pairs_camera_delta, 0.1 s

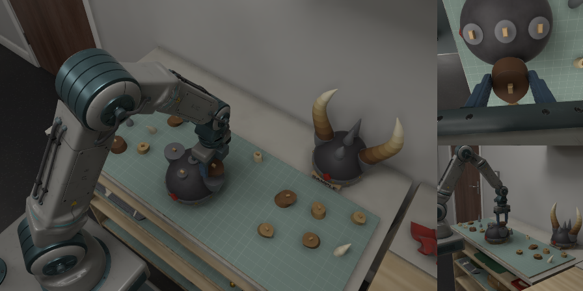R -19 56 1047, -1 60 80, 59 -64 49, 56. Base. Camera 1042, 2 -60 -80

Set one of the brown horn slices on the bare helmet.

position x=+3 y=+5 z=+2 grip=-10 | base forward=+0 left=+0 turn_left=+0.0
